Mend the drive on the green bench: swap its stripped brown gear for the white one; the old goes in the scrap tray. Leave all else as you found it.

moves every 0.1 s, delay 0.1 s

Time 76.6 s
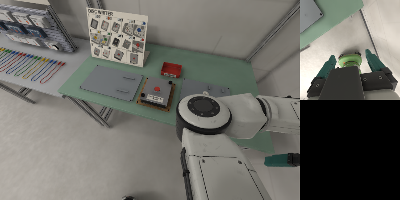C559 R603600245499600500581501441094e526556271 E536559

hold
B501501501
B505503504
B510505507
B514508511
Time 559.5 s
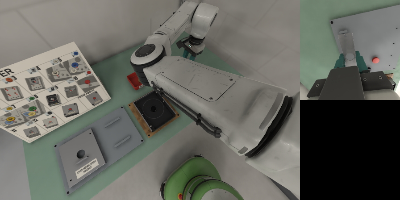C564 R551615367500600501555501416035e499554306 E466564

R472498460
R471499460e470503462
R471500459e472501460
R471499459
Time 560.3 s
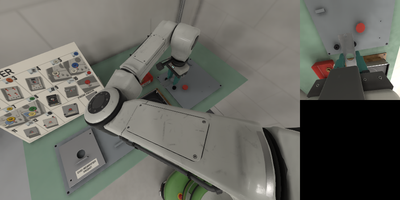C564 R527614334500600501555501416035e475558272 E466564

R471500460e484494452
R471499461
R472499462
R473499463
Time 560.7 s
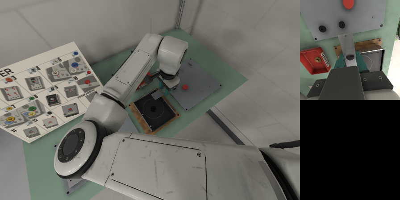C564 R515614317500600501555501416035e468556252 E466564

R475499465
R478500469
R484506476
R489511483
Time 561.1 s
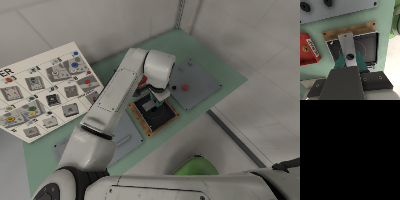C564 R505614304500600501555501416035e467554232 E466564

R495515491
R498516497
R500513500
R500508501
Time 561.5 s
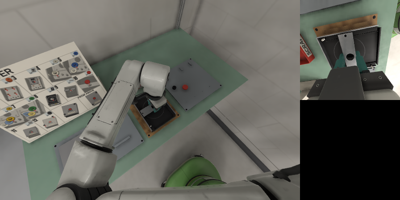C564 R503621300500600500555500416035e468555226 E466564

hold
R500501500
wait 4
R500500501
hold
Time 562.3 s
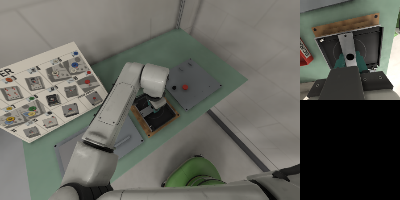C564 R503622301500600500555501416035e469557226 E466564

R501501500
hold
R500501500
hold
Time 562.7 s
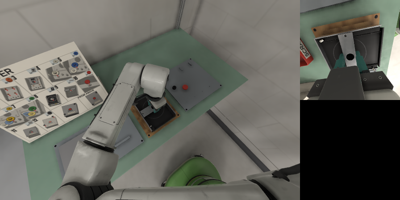C564 R503622301500600500555501416035e469557226 E466564

R500501500
R500501500
hold
R500500500
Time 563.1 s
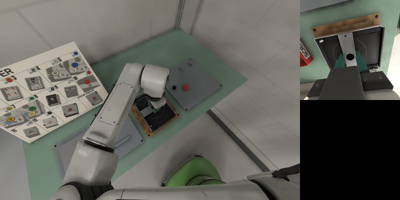C564 R503623301500600500555501416035e469557226 E466564

R500500500
R500501500
hold
hold
R500500500
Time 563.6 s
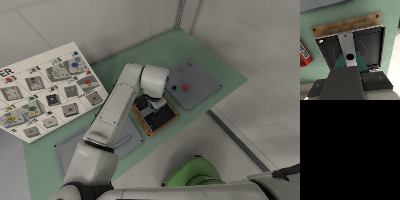C564 R503624301500600500555501416035e469557226 E466564

hold
hold
R501501500
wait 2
R500501500
hold
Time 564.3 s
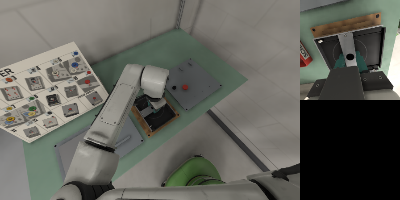C564 R503624301500600500555501416035e469557226 E466564

R500502500
hold
R501501500
hold
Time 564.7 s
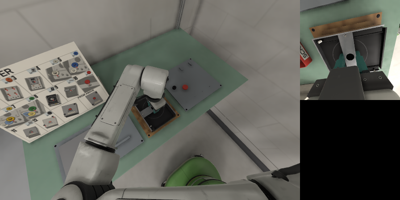C564 R503625301499600500555501416035e469558226 E466564

R500501500
hold
R500502500
hold
R500500500
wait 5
R500500500500500500514
R500499500500500500509
hold
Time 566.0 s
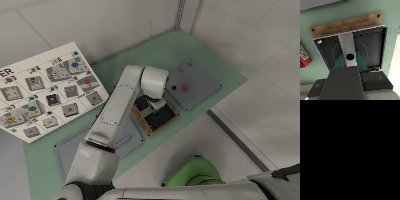C564 R503625301500600500555501416035e469558226 E466564

hold
hold
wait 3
R500495500
R500490499
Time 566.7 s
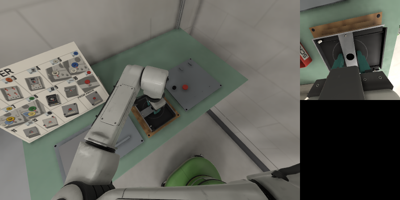C564 R503625301500600500555500416044e469558226 E466564

R501483500
R504479502500500500503
R513482509
R524488517
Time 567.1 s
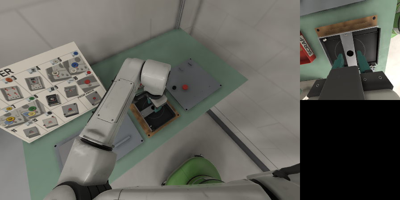C564 R504618301499600501555501416044e468555227 E466564

R533495524
R537499527500500500497
R539501528
R539500529
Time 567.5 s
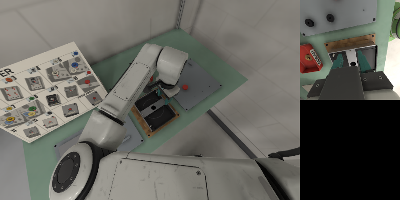C564 R517616311500600500555500416047e468558242 E466564

R539500529
R538500529
R537501528e517505547
R536501527
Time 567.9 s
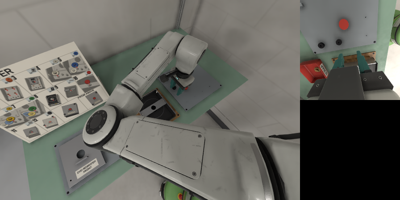C564 R533616323499600500555500416042e474563263 E466564

R534501524
R530502521
R522508516
R515515511
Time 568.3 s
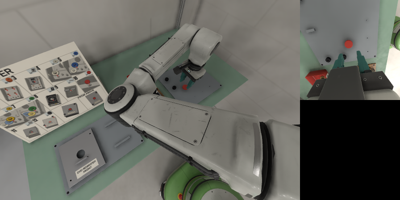C564 R547617333499600500555500416042e482564280 E466564

R508517505
R503516502
R499512501
R499508500
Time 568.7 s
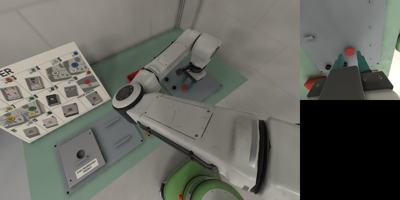C564 R550624335499600500555500417042e486568283 E466564

R500504499
hold
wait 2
R500500500
R500502500
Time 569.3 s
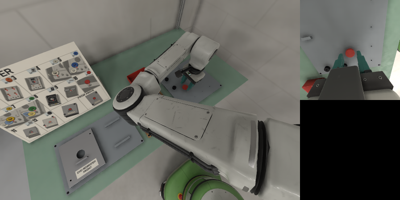C564 R549625335500600500555501416042e486569282 E466564

R501503501
R501504501
R501504500
R501504500
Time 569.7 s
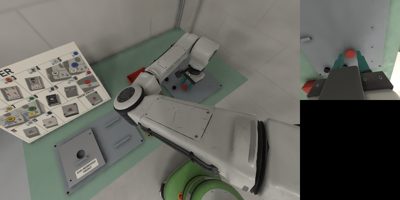C564 R550627335500600500555501416042e487569282 E466564

R501503500
R500503500
R500503500
R500503500
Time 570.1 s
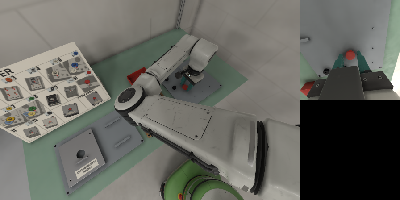C564 R550628335500600500555501416042e487570282 E466564

R500503500
R500502500
R500502500
hold
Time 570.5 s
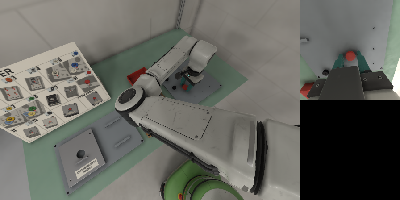C564 R550630335500600500555501416042e487570281 E466564

R500501499
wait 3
R500500500500500500494
hold
R500500500500500500494
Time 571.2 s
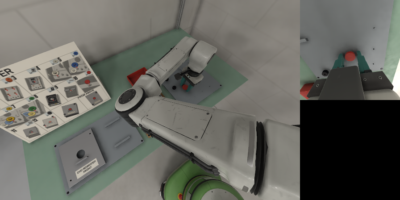C564 R550630335500600500555501416042e487571281 E466564

hold
R501499500500500500494
hold
R500500500500500500494
R500500500500500500494
